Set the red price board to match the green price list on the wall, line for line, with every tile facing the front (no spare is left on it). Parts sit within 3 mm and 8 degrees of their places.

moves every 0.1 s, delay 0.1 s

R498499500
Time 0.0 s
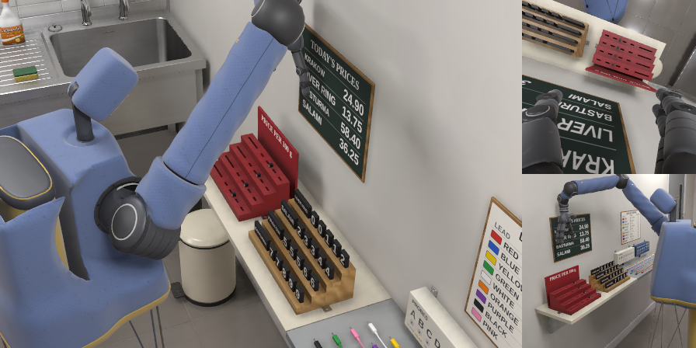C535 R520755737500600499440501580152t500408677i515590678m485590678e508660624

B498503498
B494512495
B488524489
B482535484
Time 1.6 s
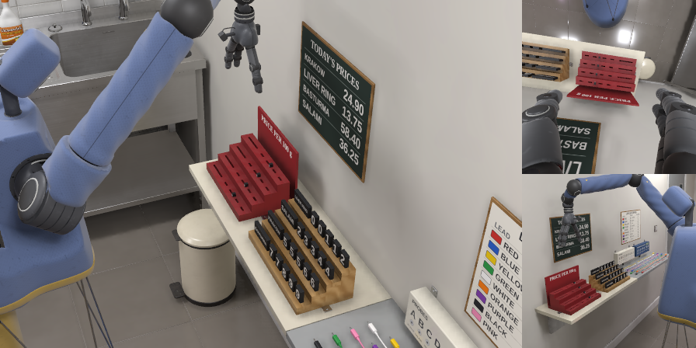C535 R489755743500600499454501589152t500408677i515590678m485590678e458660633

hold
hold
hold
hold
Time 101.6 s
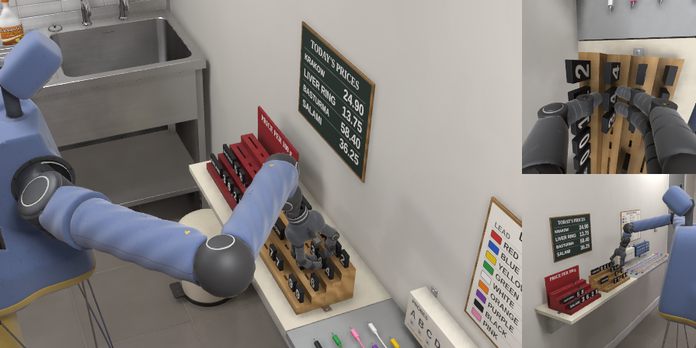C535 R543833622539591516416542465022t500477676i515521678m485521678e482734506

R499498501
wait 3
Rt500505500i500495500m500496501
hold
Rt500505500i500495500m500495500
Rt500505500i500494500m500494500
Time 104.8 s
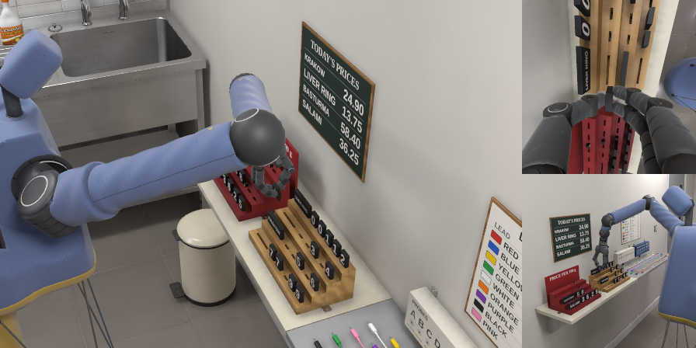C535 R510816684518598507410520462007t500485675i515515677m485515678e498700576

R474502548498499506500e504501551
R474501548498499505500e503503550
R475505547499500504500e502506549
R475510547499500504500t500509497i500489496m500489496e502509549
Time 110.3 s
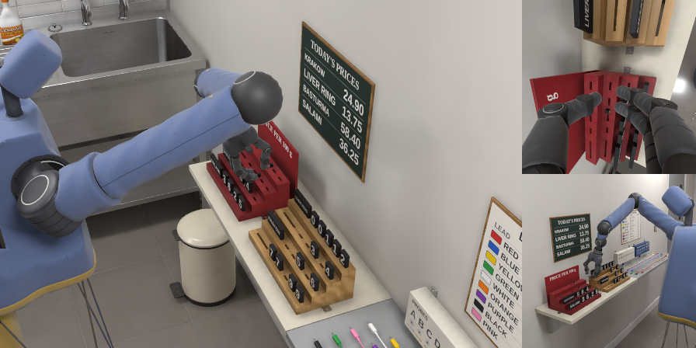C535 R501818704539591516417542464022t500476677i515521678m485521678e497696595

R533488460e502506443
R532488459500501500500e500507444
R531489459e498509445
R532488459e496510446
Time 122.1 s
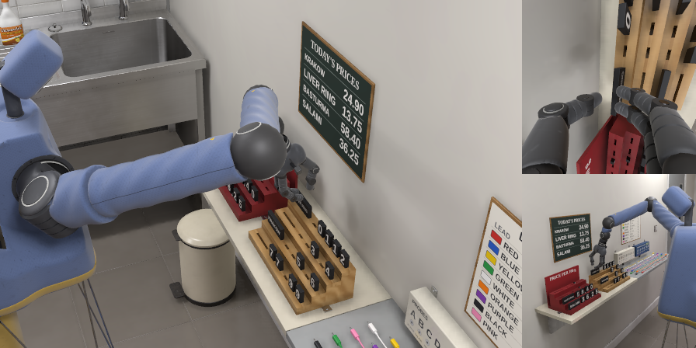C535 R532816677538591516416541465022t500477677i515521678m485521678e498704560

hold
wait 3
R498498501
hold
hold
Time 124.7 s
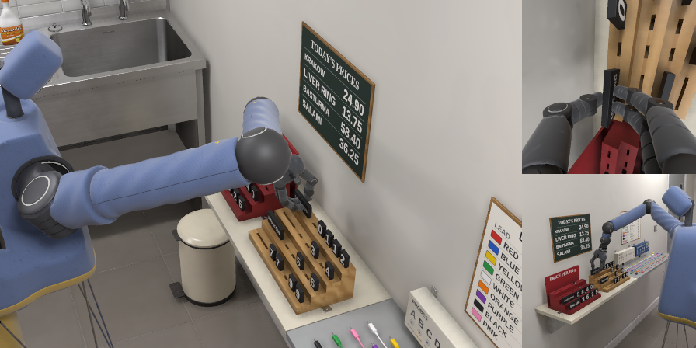C535 R532826677538591515417541464012t500482677i515517678m485517678e500709563

R499495500t500515493i500488495m500489495
R499489500t500514494i500487495m500488495
R498481501
R498474501
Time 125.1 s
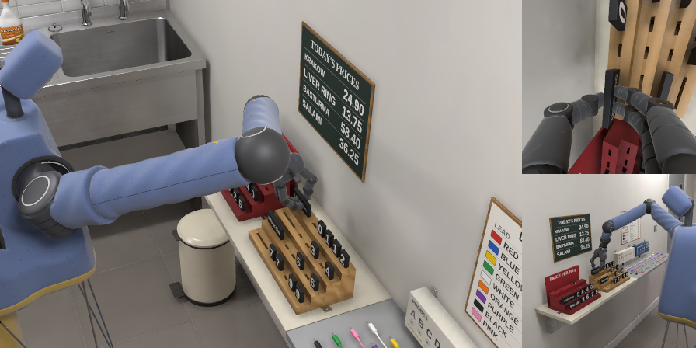C535 R532822677538591515416541464009t500485676i515516678m485516678e499707562

R495466505e493485498
R490460512e491479505
R483463524e493478520
R477476537499500502500e498483536
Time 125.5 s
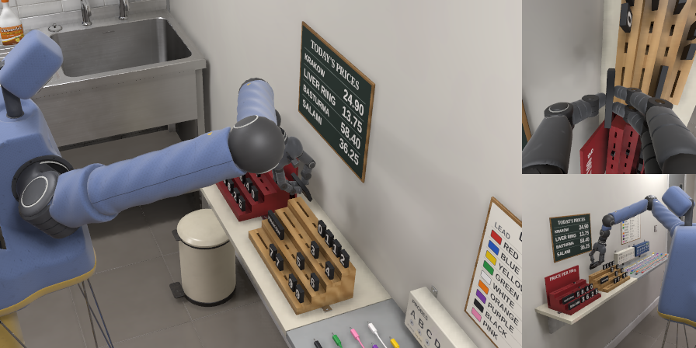C535 R528808682539591516417542464007t500486675i515515678m485515678e496699565

R474489547498500503500e502488548
R474498550498500504500e503493553
R473501549498500505500e502497552
R473502547498500506500e501499552
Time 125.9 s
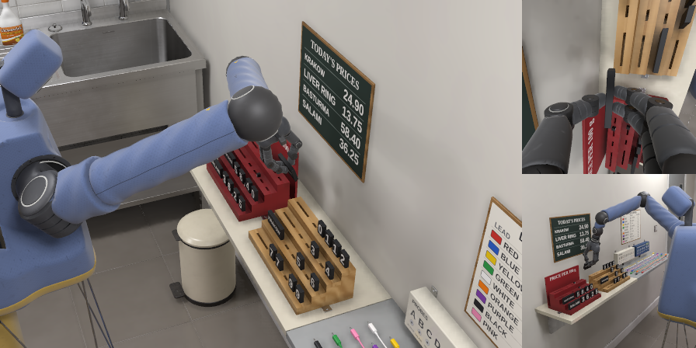C535 R518806702533593513414536463007t500486675i515515678m485515678e496694587

R473502548498500506500e500502552
R473502549498500507500e499504552
R473503549497500507500e497506552
R474502549497500507500e495506552
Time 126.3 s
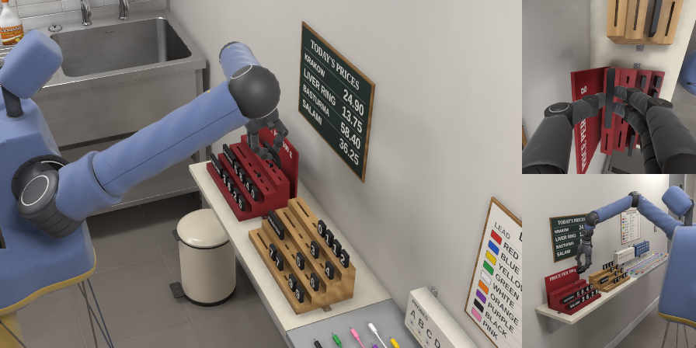C535 R506808722524597509411525462007t500486675i515515678m485515678e494694610

R474502549498500507500e494508551
R473502549498500506500e493509551
R473503548498500506500t500511496e491511551
R473503549498500506500e482502552
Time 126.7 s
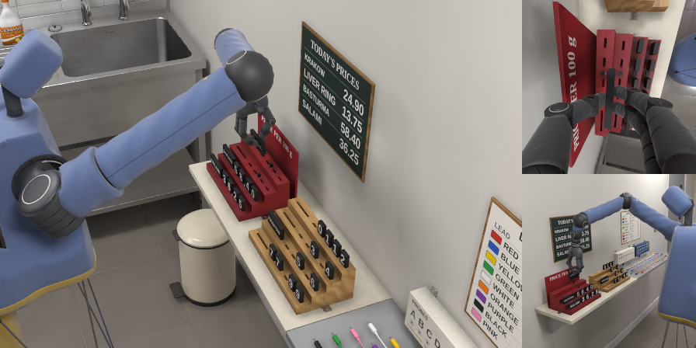C535 R495810743514599505409515461007t500486675i515515678m485515678e490696633

R473506548498500505500e477498552
R474509547499499504500e479504550
R478518540
R485528528500500501500
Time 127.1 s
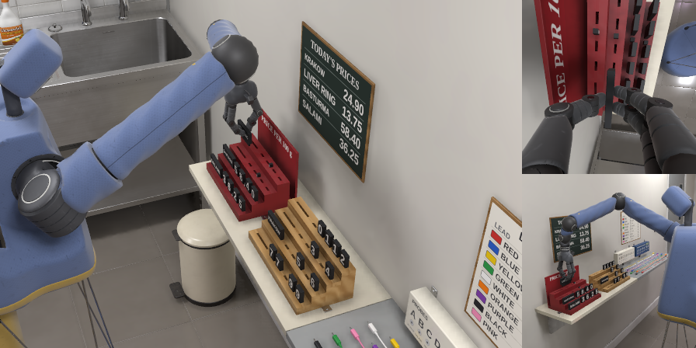C535 R485815762508600502409508460007t500486676i515515678m485515678e482698653

R491529515
R496523506
R498513501
R498504499
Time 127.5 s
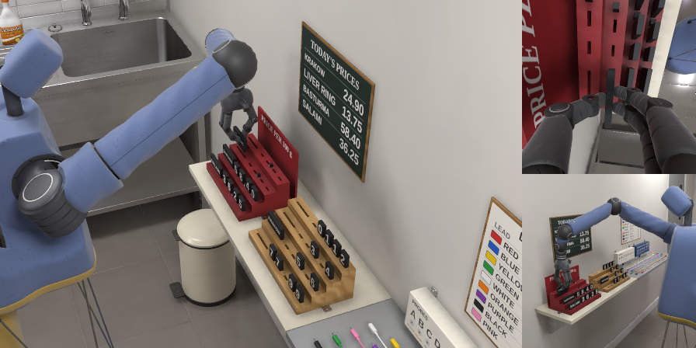C535 R483825766508600502408508461007t500486676i515515678m485515678e482705659

hold
hold
hold
R501502501500501501500
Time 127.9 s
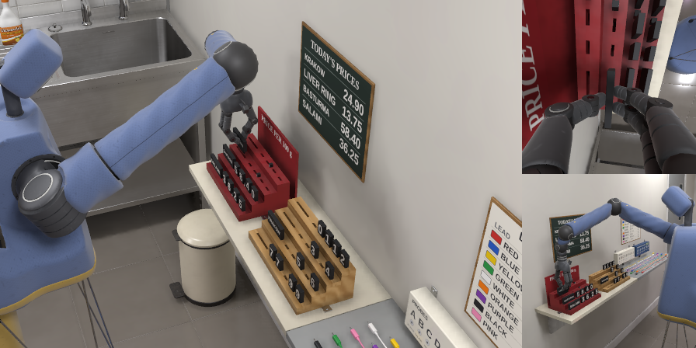C535 R482825766508600502408508461007t500486676i515515678m485515678e483705659

R503505502
R503506501499501501500
R500505501
R499505501500500500500
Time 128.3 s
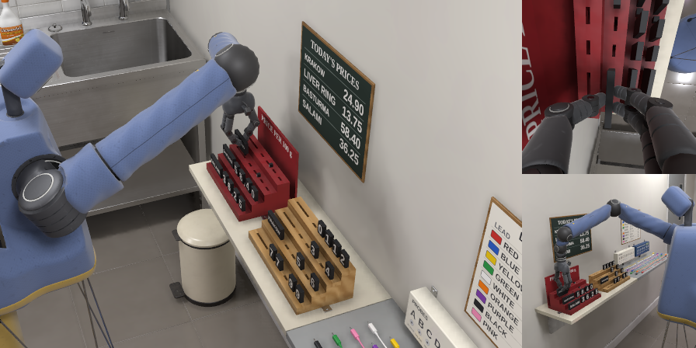C535 R484828766506600501408506462007t500486676i515515678m485515678e483707660

R498505500
R499505500
R499504500
hold
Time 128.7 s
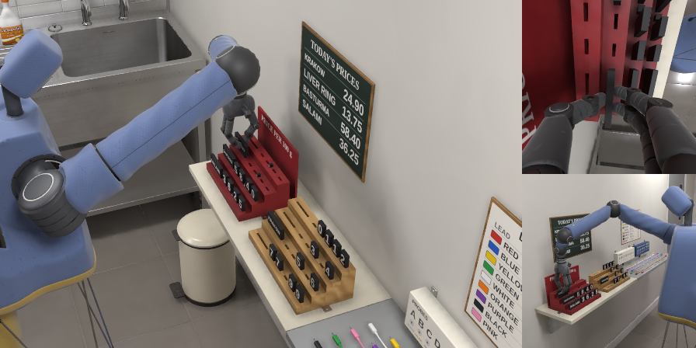C535 R484830766506600502408506462007t500486676i515515678m485515678e484709660

R498500500
hold
hold
hold
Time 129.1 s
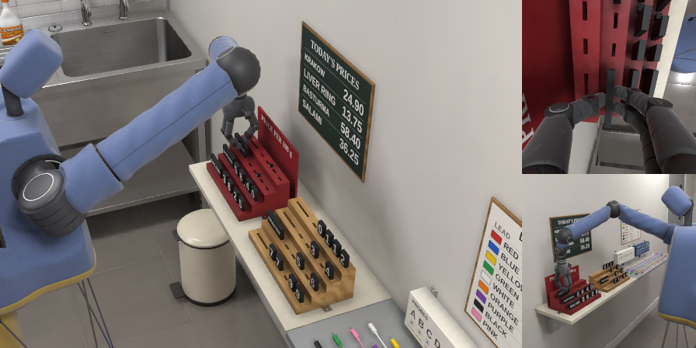C535 R484831766506600502408506462007t500486676i515515678m485515678e484709660

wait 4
R498501500502500494500t500508497m500490496
R497503499505500487500t500507498i500490496m500491497e496492499
R495503499507500484500t500506498m500492497
R496503499507500484500i500491497
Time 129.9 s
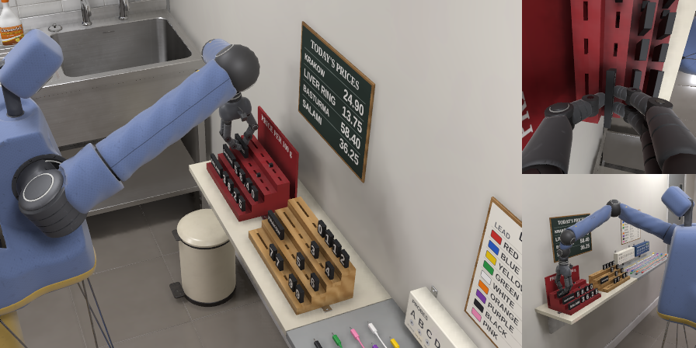C535 R483832766520598508410522462008t500485676i515515678m485515677e483706659

R496504499506500484500i500492497m500494498
R497504500506500485500t500506497
R498503500504500491500i500493497
hold
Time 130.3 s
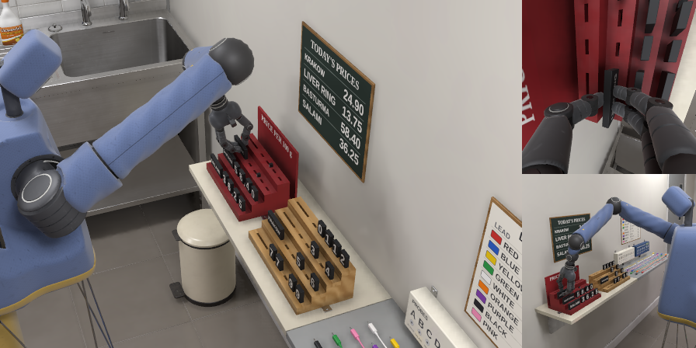C535 R482833765538591515416541465009t500483677i515514677m485515677e480703661

R501500501500500499500i500494498m500495499
hold
Rt500505498i500496499m500497499
Rt500502500i500498500m500499500
Rt500499500i500501500m500501500
Rt500497500i500502500m500502500
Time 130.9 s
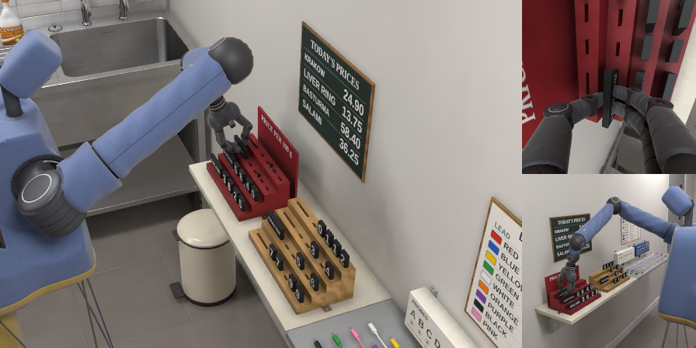C535 R482833765538591515416541465010t500483677i515515677m485516677e480703661

Rt500496500i500503500m500503500
R500500501t500494500i500503500m500503500
hold
Rt500492502
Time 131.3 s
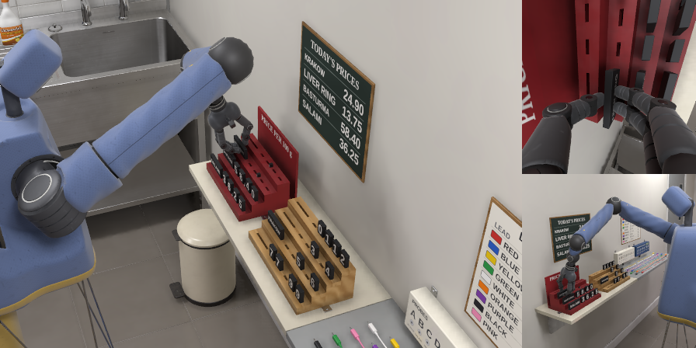C535 R483833766538591515416541465014t500483675i515519677m485520677e480703661

R499498500t500491503
R499491500t500490503i500499500m500499500
R499482500t500490503
R500469497t500494501i500499500m500499500e495482491
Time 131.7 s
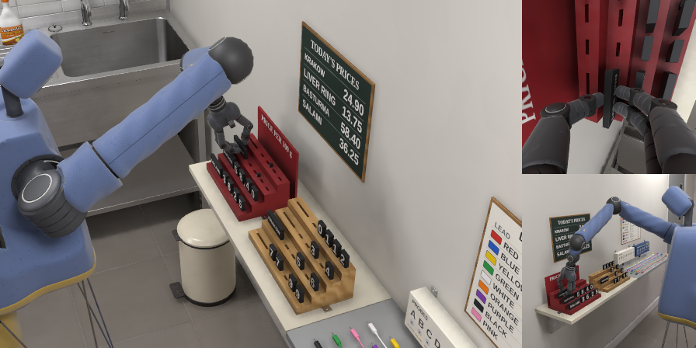C535 R483831765539591516416542465021t500476677i515519677m485520677e479701660

R501461491t500501499i500501500m500501500e496476483
R508462476t500503499i500502501m500502501e503477470
R517471462e512483458
R523483453t500502500e518490451
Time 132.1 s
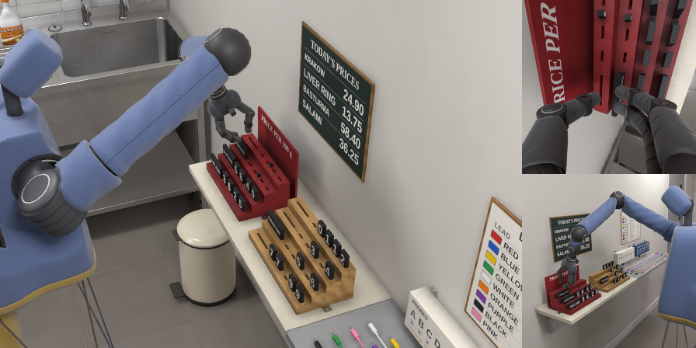C535 R485817759539591516416542465022t500475677i515520678m485520678e480691647

R525491450i500501500m500501500e519494450
R525496449e518497450
R524496450e517498449
R523496451e515500448
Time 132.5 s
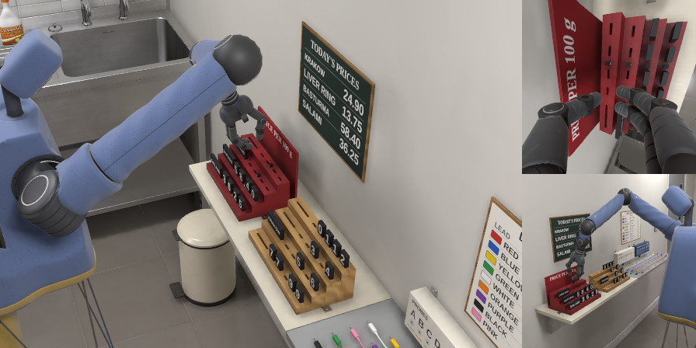C535 R496814737538591516416542465022t500477677i515521678m485521678e487688625

R524495450e513501447
R524495450e511502446
R524495450e510503446
R524496450e508505445
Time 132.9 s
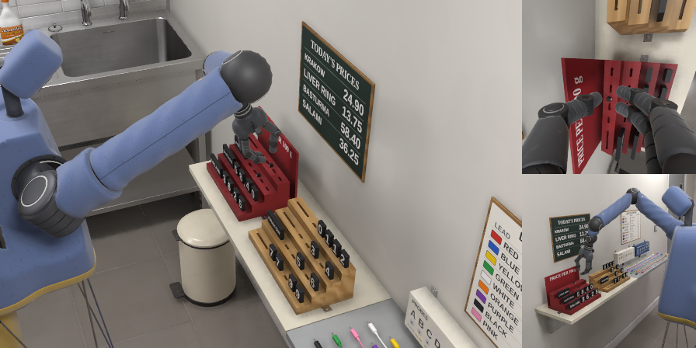C535 R507812716538591516416542465022t500477677i515521678m485522678e492688602

R524496450e506506444
R525496450e504508443
R525496450e502509444
R524495450e499510444
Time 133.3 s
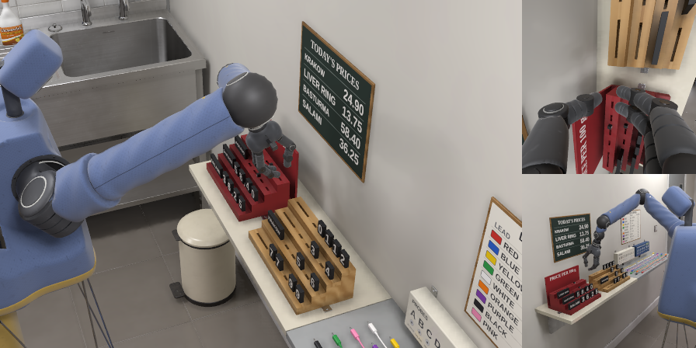C535 R518811695538591516416541465022t500477677i515521678m485522678e493691578

R524495450e497511444
R524495451e496513445
R525495451e494514446
R524495451e492515447
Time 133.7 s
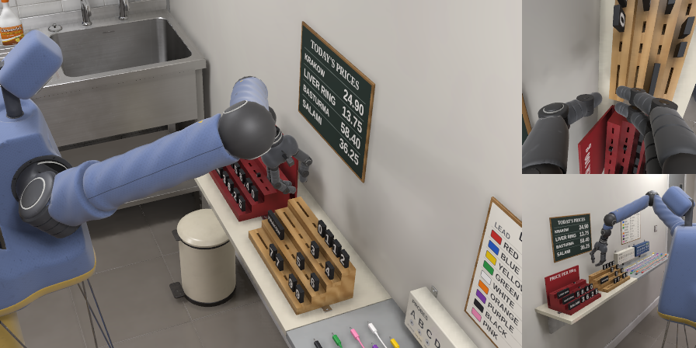C535 R529809673538591516416541465022t500477677i515521678m485522678e491695555

R524496450
R524496450500499499500e494532444
R524498450e494536447
R524505452
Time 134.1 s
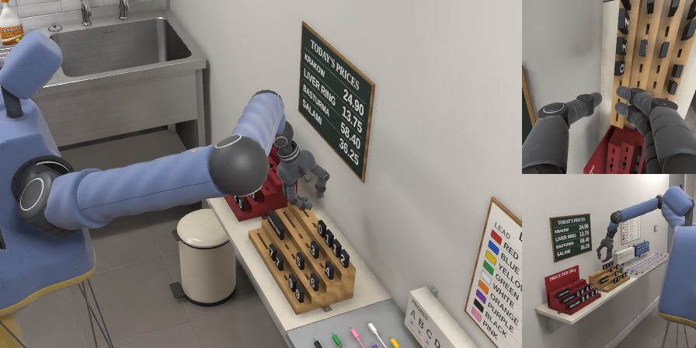C535 R540808652538591516416542464022t500477677i515521678m485522678e487706531

R522511460499501500500e495532464
R514516474e502535477
R507518489e504525488
R502511498e503513496
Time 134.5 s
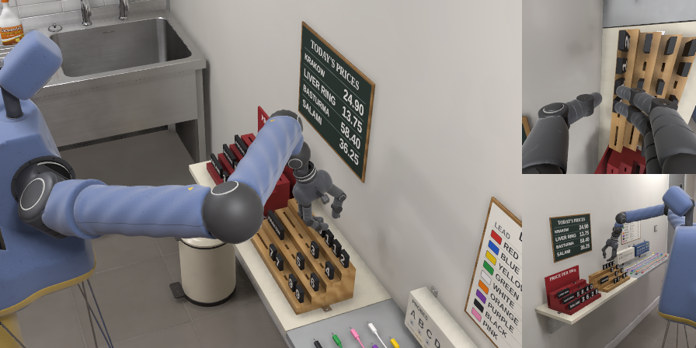C535 R549814637538591516416541464022t500477677i515521678m485522678e487718521

R499503501e501505498
hold
hold
hold
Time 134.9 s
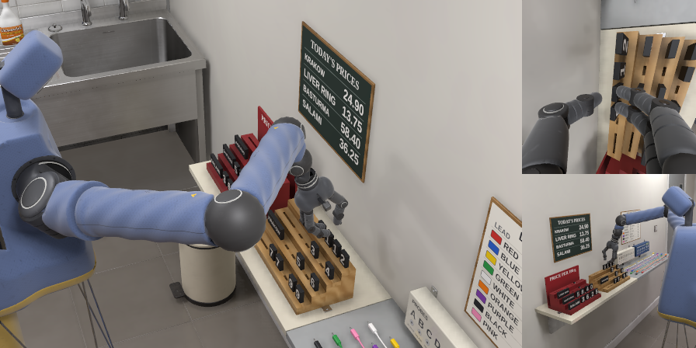C535 R549816637538591516416541464022t500477677i515521678m485522678e487718521

hold
R499498501
hold
hold
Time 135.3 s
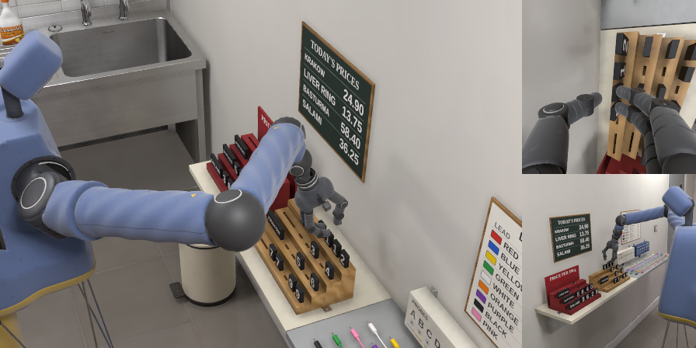C535 R549816637538591515416541464022t500477677i515521678m485522678e487718521

hold
R498504501
R498510501
R498515501500500499500
R498516500
